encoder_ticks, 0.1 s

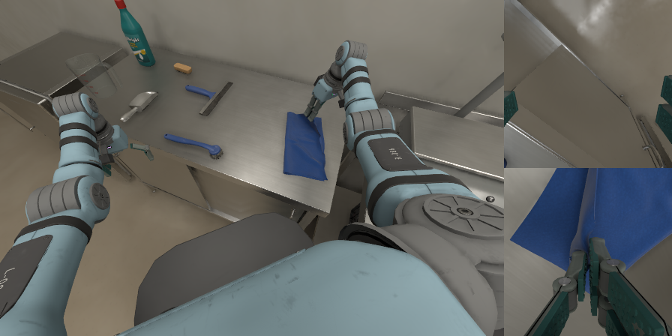R joints 57 33 45 29 -100 -32, 515 -438 66, 16 14 -98, -20 97 11, 2. L joints 62 0 38 0 -101 0, 552 212 39, 0 0 -100, 0 100 0, 120. Torso joints 398. Camera 84 -26 564, 50 -20 -85, -37 -93 0
2692,2418,2562,2382,915,1685,2,2754,2048,2485,2048,904,2048,120,398

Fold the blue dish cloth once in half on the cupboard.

2695,2451,2534,2422,955,1744,5,2754,2048,2487,2047,903,2048,120,398
